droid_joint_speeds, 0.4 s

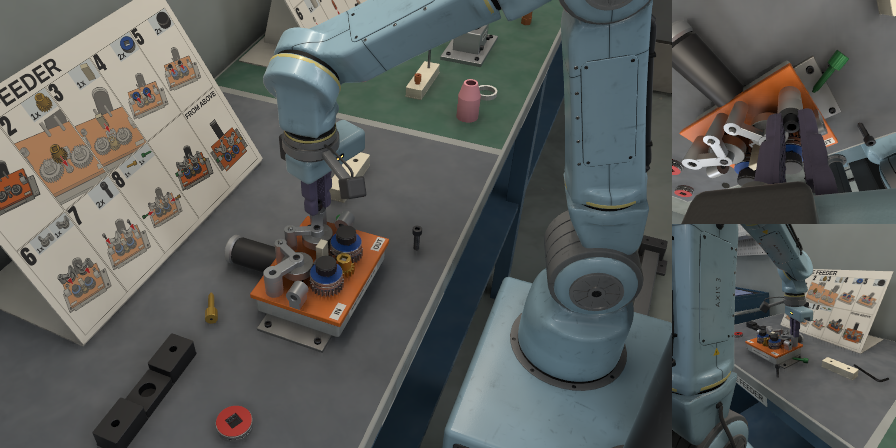R joints -16 4 3 116 -19 70 20, 408 119 86, 0 0 -100, -34 -94 0, 12. Torso joints 356. Camera 63 773 698, 33 -68 -66, -91 -41 -3

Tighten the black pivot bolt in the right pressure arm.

[-0.07, 0.01, -0.11, 0.00, 0.01, -0.01, 1.84, 1.00, 0.000]
